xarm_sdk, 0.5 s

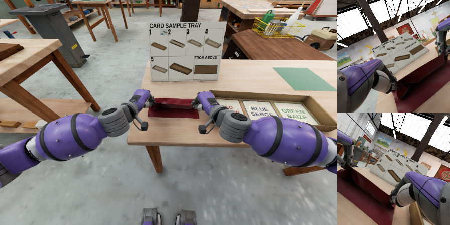R 526 -103 885, 49 23 -84, 84 15 52, 0, tips 15 45 124, 22 52 126, 4 46 125, -13 47 122. L 530 99 886, 49 -22 -84, -84 15 -52, 0, tips 16 -46 124, 22 -54 127, 6 -43 123, -12 -47 122. Base. Camera 172 3 1273, 62 3 -79, 4 -100 0
right.set_servo_cartesian([526.3, -103.1, 885.4, 148.2, -6.8, 104.4])
right.set_gripper_position(0)
right.move_thumb(15.1, 44.8, 123.8)
right.move_index(21.9, 52.2, 126.3)
right.move_middle(3.9, 46.1, 124.8)
right.move_ring(-12.8, 47.1, 121.6)
left.set_servo_cartesian([529.7, 99.1, 885.9, -148.1, -6.4, -103.8])
left.set_gripper_position(0)
left.move_thumb(16.4, -45.9, 124.0)
left.move_index(22.3, -53.8, 126.6)
left.move_middle(5.9, -42.5, 123.0)
left.move_ring(-12.3, -47.3, 121.9)
base.move(0.0, 0.0, 0.0)

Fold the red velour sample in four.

right.set_servo_cartesian([509.6, -102.8, 868.6, 144.9, -6.7, 104.8])
right.move_thumb(19.5, 74.8, 107.3)
right.move_index(18.8, 30.4, 116.3)
right.move_middle(5.3, 37.7, 120.3)
right.move_ring(-12.8, 47.4, 121.6)
left.set_servo_cartesian([512.6, 99.5, 868.2, -144.8, -6.1, -104.1])
left.move_thumb(19.1, -76.6, 107.6)
left.move_index(18.9, -30.8, 116.0)
left.move_middle(4.8, -37.0, 120.5)
